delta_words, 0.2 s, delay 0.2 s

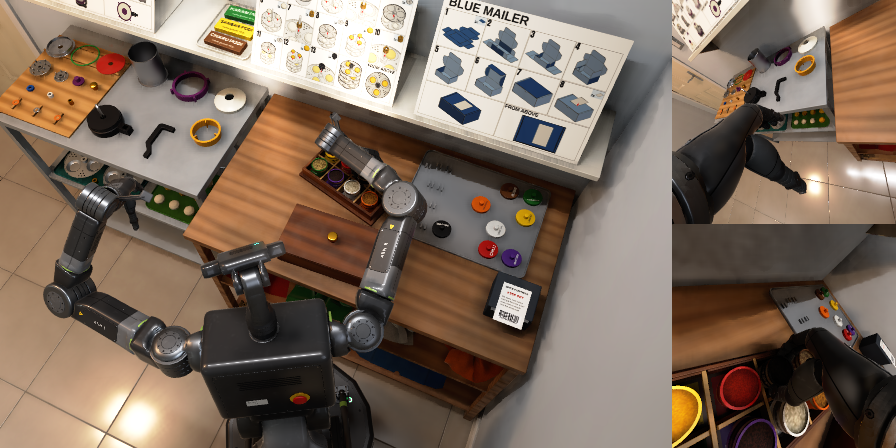R 54 1414 979, 0 100 0, 100 0 8, 45, tips 15 15 124, 24 75 126, 6 75 125, -10 43 56, -22 42 51. L -565 1243 761, 0 100 0, 11 0 -99, 96, tips 15 12 123, 21 -106 124, 4 -106 125, -13 -107 122, -28 -104 102. Base. Camera 1471, -2 87 49, 100 3 0

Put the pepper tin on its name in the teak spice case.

R right 10 up 22 near 8 ccw 1 open 7t500496500i500506500m500505500r500500500l500500500 L right 0 tipaway 0 B500500500
